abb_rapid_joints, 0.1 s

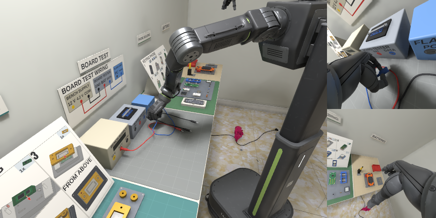R joints 122 33 -97 94 85 -81 62, 560 -97 518, 0 0 -100, 100 0 0, 81, tips 13 -10 103, 18 89 104, 3 89 105, -11 90 102, -24 88 86. L joints 44 83 -95 100 -145 65 -40, 301 554 42, 0 -1 -100, 3 -100 1, 3, tips 14 -28 90, 15 -49 92, 5 -38 53, -8 -35 48, -18 -34 43. Torso joints 877. Base. Camera -430 884 596, 76 -39 -52, -47 -89 -1
T_ROB_R: MoveAbsJ [122.0,32.6,-96.5,94.1,85.0,-81.2,62.2], vmax, fine, tool0;
T_ROB_R: g_MoveTo 80.6;
T_ROB_R: Set_thumb [12.6,-10.3,103.3];
T_ROB_R: Set_index [17.7,89.0,104.3];
T_ROB_R: Set_middle [3.3,89.5,105.3];
T_ROB_R: Set_ring [-10.5,89.9,102.2];
T_ROB_R: Set_little [-23.7,87.8,85.8];
T_ROB_L: MoveAbsJ [43.7,83.4,-95.4,99.9,-145.0,65.0,-40.0], vmax, fine, tool0;
T_ROB_L: g_MoveTo 3.2;
T_ROB_L: Set_thumb [14.0,-27.5,90.2];
T_ROB_L: Set_index [15.3,-48.9,91.8];
T_ROB_L: Set_middle [5.4,-37.8,52.6];
T_ROB_L: Set_ring [-8.1,-35.3,47.6];
T_ROB_L: Set_little [-18.0,-34.0,43.1];
Set_torso [877.2];
Set_base [0.0,0.0,0.0];

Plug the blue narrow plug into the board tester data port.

T_ROB_L: MoveAbsJ [43.7,83.3,-95.4,99.9,-145.0,65.0,-40.0], vmax, fine, tool0;
T_ROB_L: g_MoveTo 0.0;
T_ROB_L: Set_thumb [15.7,-37.5,85.9];
T_ROB_L: Set_index [17.0,-38.9,85.6];
T_ROB_L: Set_middle [5.4,-37.8,52.5];
T_ROB_L: Set_ring [-8.2,-34.7,48.2];
T_ROB_L: Set_little [-17.7,-34.1,43.0];
Set_base [-0.1,0.1,0.0];
